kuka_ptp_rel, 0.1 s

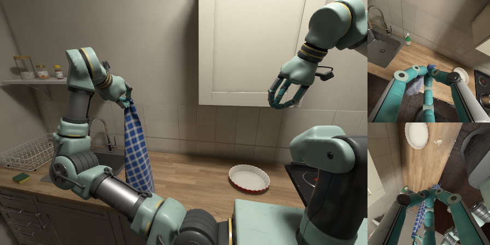R joints 141 15 -73 78 -101 127 49, 367 10 637, 30 30 -91, -93 29 -21, 0, tips 0 -7 147, 8 4 146, -5 5 147. L joints 157 75 -85 88 -146 140 -78, 365 551 637, 80 8 -59, 52 -59 63, 4, tips 0 7 147, 11 -6 147, -9 -7 147. Torso joints 484. Camera -209 175 786, 90 23 -37, 23 -97 -3

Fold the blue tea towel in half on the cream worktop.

L: GRIP(2.1)
